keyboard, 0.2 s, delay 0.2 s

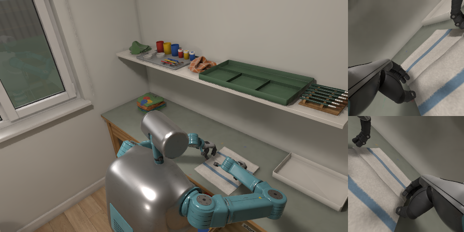R 279 1026 970, 8 99 8, 71 -12 70, 34, tips 15 22 125, 21 71 125, 4 71 125. L 141 1027 1152, 8 99 7, -80 10 -59, 34, tips 15 -22 124, 21 -71 125, 4 -71 125. Base. Camera 1875, -5 52 85, 100 9 0

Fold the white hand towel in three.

R> a1 r1 L> a1 r1
